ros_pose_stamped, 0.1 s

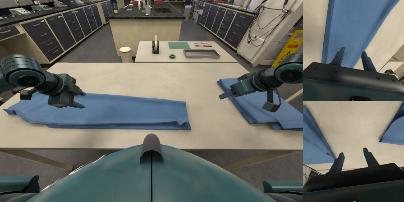R 430 -345 134, 45 7 -89, -25 97 -5, 58. L 410 310 122, 39 -1 -92, 91 14 39, 50. Base. Head 0 48. Camera 108 0 450, 67 0 -74, 0 -100 0
right_pose: {position: {x: 0.4297, y: -0.3451, z: 0.1337}, orientation: {x: -0.127, y: 0.965, z: 0.005, w: 0.231}}
right_gripper: {position: 0.0583}
left_pose: {position: {x: 0.4099, y: 0.3095, z: 0.1220}, orientation: {x: 0.645, y: 0.738, z: 0.127, w: 0.155}}
left_gripper: {position: 0.0504}
base: {forward: 0.0000, left: 0.0000, turn_left: 0.000}
head: {pan: 0.001, tilt: 0.838}

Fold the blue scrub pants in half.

right_pose: {position: {x: 0.4330, y: -0.3415, z: 0.1329}, orientation: {x: -0.176, y: 0.960, z: 0.005, w: 0.217}}
right_gripper: {position: 0.0568}
left_pose: {position: {x: 0.4069, y: 0.2907, z: 0.1216}, orientation: {x: 0.627, y: 0.755, z: 0.112, w: 0.156}}
base: {forward: -0.0001, left: 0.0003, turn_left: 0.000}
